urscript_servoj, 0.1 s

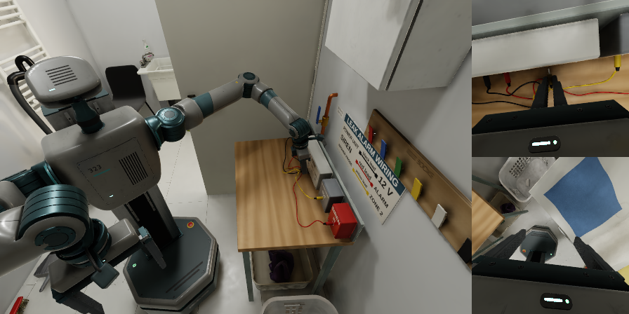R joints 115 30 -89 108 -65 95 -100, 512 -101 349, 0 0 -100, 0 -100 0, 128. L joints 70 97 -87 105 77 -67 62, 410 699 53, 13 15 -98, 77 -64 0, 12. Torso joints 622. Base. Camera 816 -8 848, -60 44 -66, 65 76 -8
servoj([2.0126, 0.5244, -1.5604, 1.8917, -1.1346, 1.6658, -1.7502]) # right
rq_move(0) # right
servoj([1.2281, 1.6985, -1.5194, 1.8279, 1.3510, -1.1761, 1.0810]) # left
rq_move(232) # left
set_torso([0.622])
set_base([0.000, 0.000, 0.0000])

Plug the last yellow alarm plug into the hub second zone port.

servoj([1.2290, 1.6922, -1.5162, 1.8151, 1.3546, -1.1788, 1.0729]) # left
rq_move(255) # left
